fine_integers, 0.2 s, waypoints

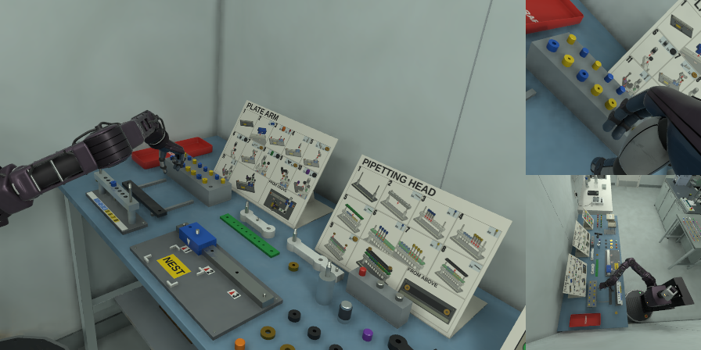R 581 -158 112, -1 0 -100, 100 1 -1, 28, tips 13 19 104, 20 59 105, 6 59 106, -8 34 55, -18 33 49. Base. Camera -198 -1293 800, 65 61 -45, 71 -70 7
58116,-15790,11159,-22067,-22267,16,2817,1309,1864,10441,2032,5938,10534,555,5945,10566,-812,3432,5451,-1827,3278,4946,0,0,0

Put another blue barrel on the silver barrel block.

63567,-17470,10579,-21823,-22606,0,2823,1312,1873,10442,2040,5975,10485,555,5939,10569,-813,3436,5474,-1833,3304,4912,2,3,3
